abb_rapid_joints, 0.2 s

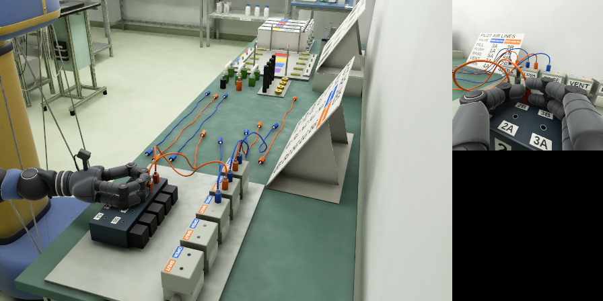R joints 56 67 -116 90 59 -2 164, 806 -511 83, 95 30 1, 30 -95 4, 1, tips 0 -15 160, 15 5 161, -15 12 161. Torso joints 848. Camera 1176 -1233 622, -22 84 -49, 97 26 2
MoveAbsJ [55.6,66.6,-116.2,90.3,59.2,-2.3,164.0], vmax, fine, tool0;
g_MoveTo 1.0;
Set_thumb [0.0,-15.0,159.6];
Set_index [15.2,4.8,160.9];
Set_middle [-15.2,12.3,160.9];
Set_torso [848.2];

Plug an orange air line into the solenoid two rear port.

MoveAbsJ [54.9,66.1,-116.0,89.8,60.6,-2.0,164.4], vmax, fine, tool0;
g_MoveTo 18.2;
Set_thumb [0.0,-24.0,160.6];
Set_index [15.2,15.9,160.2];
Set_middle [-15.2,22.3,160.0];
